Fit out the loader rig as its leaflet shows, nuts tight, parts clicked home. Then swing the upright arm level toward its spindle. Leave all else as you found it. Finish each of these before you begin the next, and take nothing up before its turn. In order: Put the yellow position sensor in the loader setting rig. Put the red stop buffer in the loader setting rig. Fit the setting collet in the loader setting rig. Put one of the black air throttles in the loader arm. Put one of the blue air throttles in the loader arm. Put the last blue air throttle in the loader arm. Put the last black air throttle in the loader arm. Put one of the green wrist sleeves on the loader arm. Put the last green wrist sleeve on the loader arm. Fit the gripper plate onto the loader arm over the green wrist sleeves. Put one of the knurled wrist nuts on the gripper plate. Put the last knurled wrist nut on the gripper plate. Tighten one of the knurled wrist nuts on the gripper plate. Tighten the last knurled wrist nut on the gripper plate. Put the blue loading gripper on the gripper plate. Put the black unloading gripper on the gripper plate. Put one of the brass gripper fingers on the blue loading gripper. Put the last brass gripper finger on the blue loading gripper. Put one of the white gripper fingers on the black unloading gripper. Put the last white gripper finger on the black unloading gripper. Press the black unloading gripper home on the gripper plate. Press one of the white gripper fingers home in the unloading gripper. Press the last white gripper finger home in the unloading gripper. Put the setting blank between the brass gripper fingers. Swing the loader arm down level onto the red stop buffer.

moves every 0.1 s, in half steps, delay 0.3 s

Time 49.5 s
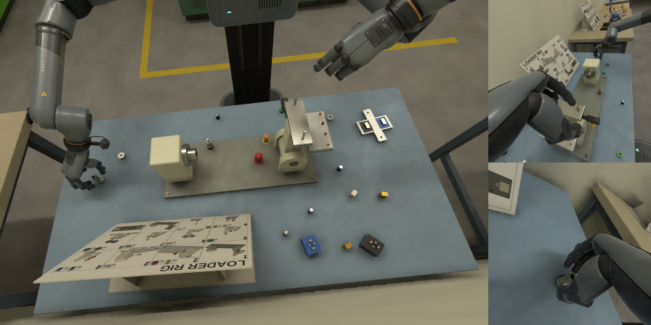C566 R368678317499600502443501418036t517520624i526573625m506572625r487541567e375597419 L542601351471591529570499571019t517478623i526429625m506456575r487460567e610621407

Rt500505500i500496500m500495500
hold
Rt500505500i500496500m500494500
Rt500505500i500496500m500494500
Rt500504500i500496500m500494500
Rt500504500i500496500m500494500
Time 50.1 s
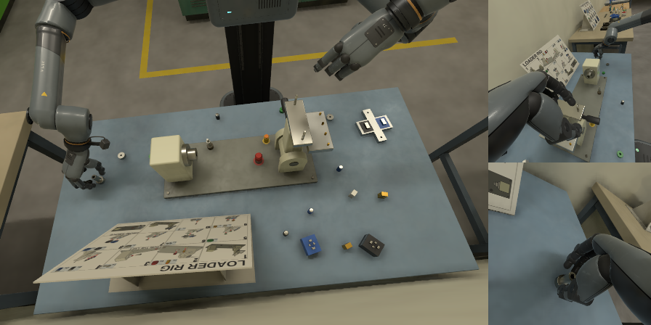C566 R368678317499600502443501418027t517525624i526569624m506567625r487541567e375597419 L542601351471591529570499571019t517478623i526429625m506456575r487460567e610621407

Rt500504500i500495500m500494500
Rt500505500i500495500m500494500
Rt500505500i500495500m500494500
Rt499500500i500495500m500499499
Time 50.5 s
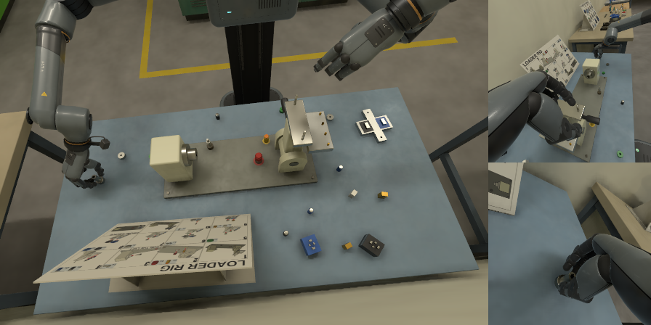C566 R368678317499600502443501418017t517529624i525565625m506561625r487541567e375597419 L542601351471591529570499571019t517478623i526429625m506456575r487460567e610621407

Ri500495500
Ri500495500
Ri500495500
Rt501507498i500498499m500498499
